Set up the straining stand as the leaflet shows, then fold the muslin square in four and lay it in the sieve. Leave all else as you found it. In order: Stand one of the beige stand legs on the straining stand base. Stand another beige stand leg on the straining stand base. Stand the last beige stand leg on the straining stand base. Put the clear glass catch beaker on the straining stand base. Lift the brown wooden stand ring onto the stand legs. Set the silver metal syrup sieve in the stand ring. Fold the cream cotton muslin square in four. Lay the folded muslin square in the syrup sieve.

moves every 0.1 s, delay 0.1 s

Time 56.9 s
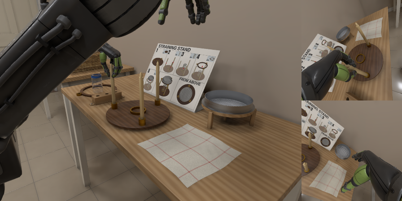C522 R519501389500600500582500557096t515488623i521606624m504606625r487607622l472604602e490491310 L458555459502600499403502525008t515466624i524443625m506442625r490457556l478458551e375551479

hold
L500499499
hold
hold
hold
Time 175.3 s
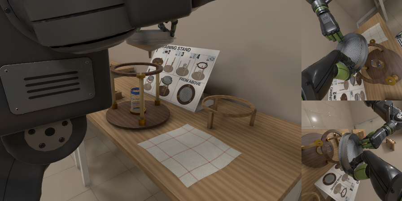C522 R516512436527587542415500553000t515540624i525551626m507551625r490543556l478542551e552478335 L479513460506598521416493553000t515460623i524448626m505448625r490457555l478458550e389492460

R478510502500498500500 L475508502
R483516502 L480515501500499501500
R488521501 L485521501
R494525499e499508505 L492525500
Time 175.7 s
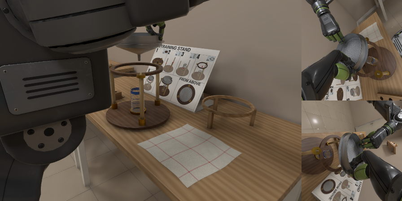C522 R506516438526586543414500551000t515540624i525551626m507551625r490543556l478542551e550479339 L469517461506598521415494552000t515460623i524448626m505448625r490457555l478458550e378492454

R498526498 L497526500t501487496i497511496m500507497e491501494
R500523498 L499523500
R500520498 L499519500
R500513498 L499513499
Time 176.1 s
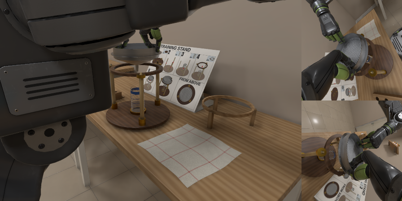C522 R504527438525587543414500551000t515540624i525551626m507551625r490543556l478542551e550483341 L467528461505598521415493551000t515460624i523448626m505447625r490457555l478458550e374492451

R500510498 L499509498
R500505498t502515495i496489495
hold
hold
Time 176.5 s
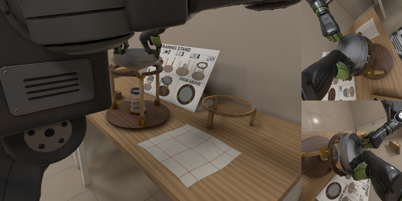C522 R504532438526587543414500551000t515540624i524551626m507551625r490543556l478542551e550485341 L467532461505598521415493551000t515460624i523448626m505448625r490457555l478458550e373492450

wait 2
R500500498 L499501499
R500503497 L499503499
R500505497 L499504499
R500505498e499499502 L499504500
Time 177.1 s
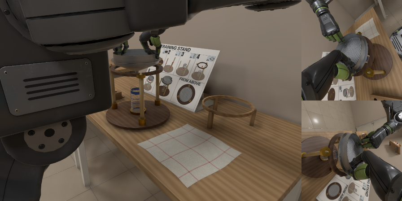C522 R504532438526587543414500551000t515540624i524551626m507551625r490543556l478542551e550486341 L467532461505598521415493551000t515460624i523448626m505448625r490457555l478458550e373492450

R500504498 L499505500e499501500
R501504498 L499506499
R501506498 L499505498
R501504498 L499504499
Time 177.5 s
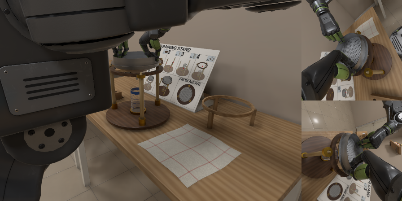C522 R504535438525587543414500551000t516540624i524551626m507551625r490543556l478542551e550486341 L467535461505598521415493552000t515460624i523448626m505448625r490457555l478458550e372492450

R501505498 L500504499
R501505498 L500504499
R501505498 L499505500
R500505498 L499505500
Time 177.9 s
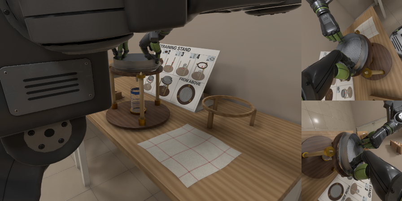C522 R504537438526587543414500551000t516540624i524551626m507551625r490543556l478542551e550488341 L467537461505598521414493551000t515460624i523448626m505448625r490457555l478458550e372492450

R501504498 L499504500
R501503499 L499503499
R501502499 L499503499
R501502498 L499503499
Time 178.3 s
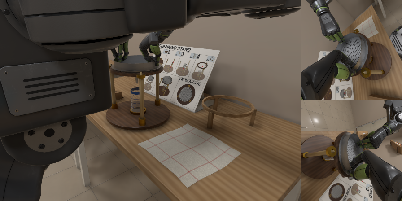C522 R504539438525586543414500551000t516540624i524552626m507551625r490543556l478542551e550489341 L467539461505598521415493551000t515460624i523448626m505448625r490457555l478458550e372492449

R501502498 L500502499
L500501499
R501501498
L499500499
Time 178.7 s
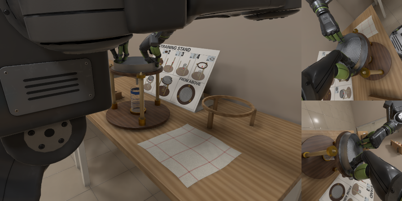C522 R504540438526587543414500551000t516540624i524551626m507551625r490543556l478542551e550489341 L467541461505598521415493551000t515460624i523448626m505448625r490457555l478458550e372492449

hold
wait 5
R500499498i497490496m498490494 L500499498
hold
L500499499
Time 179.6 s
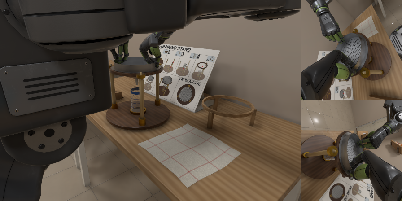C522 R504540438525587543414500551000t515540624i524551626m506551625r490543556l478542551e550489341 L466541461505598521414493551000t515460624i523448626m505448625r490457555l478458550e372492449

Rm501489493
L500499498
R500499498
Rt501515494m498491495
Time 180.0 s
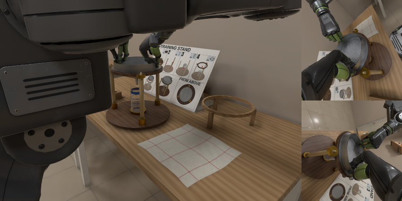C522 R504540438526587543414500551000t515540624i523551626m507551625r490543556l478542551e550489341 L467541461505598521414493551000t515460624i523448626m505448625r490457555l478458550e372492449

hold
Rt501511496i499493497m499493496 Lt501490496i499508496m500505497
Rt501504499i500498499m501497499 Lt500497499i500503499m500502499
Rt501499500i500501500m501501500 Lt500501500i499499500m500499500
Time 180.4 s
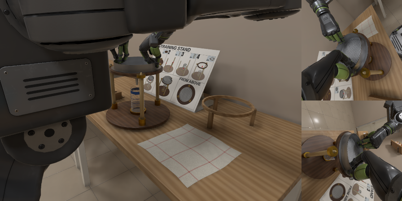C522 R504540438526587543414500551000t515540624i523551626m506551625r490543556l478542551e550489341 L467541461505598521414493551000t515460624i524448626m505448625r490457555l478458550e372492449

Rt500497500i499503500m501503500 Lt500503500i499497500m500497500
Rt500495500i500505500m501505499 Lt500505500i500494501m500495500
Rt500484500i500519500m500514499r500498503l500499504 Lt500517500i501479500m500483500r500502504l500502504
Rt499484500i500515500m500518500r500497504l500499503 Li500481499m500483500r500501503l500501503
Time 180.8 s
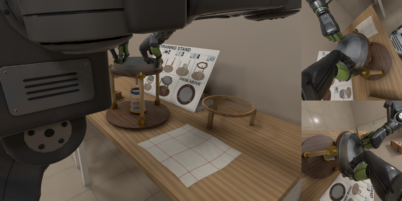C522 R504540438526587543414500551003t516536624i523555626m508555625r490543556l478542551e550489341 L467541461505598521415493551004t515464624i523445626m505445625r490457555l478458550e372492449

Rt499489500i500513500m499514501r500498506l501498505 Li499488498r500502506l501502505
Rl500500503 Li500497499m501495500r500501504l501501503
Rl500500503
Rr500500502l500500502 Lr500500502l500500502
